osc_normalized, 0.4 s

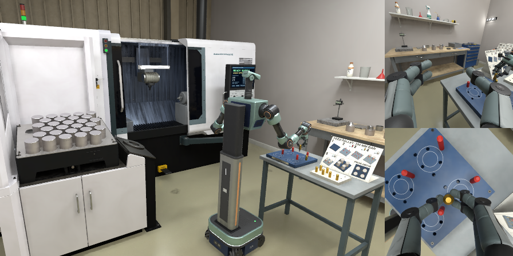R 581 -242 159, 28 27 -92, 70 -72 0, 11, tips 0 -18 145, 12 10 146, -12 12 146. L 558 203 328, 80 -59 0, -59 -80 -1, 66, tips 0 42 145, 12 -41 147, -12 -41 147. Base. Camera -1686 -1492 926, 59 77 -25, 80 -60 2

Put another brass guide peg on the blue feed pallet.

[0.048, 0.169, -0.285, -0.005, 0.006, 0.000, 1.00, 0.000, 0.000, 0.000, 0.000, 0.000, 0.000, 0.000, 0.000, 0.000, 0.000, 0.004, -0.001, 0.000, 0.000, 0.000, -0.06, 0.000, 0.000, 0.000, 0.000, 0.000, 0.000, 0.000, 0.000, 0.000, 0.000, 0.000, 0.000]
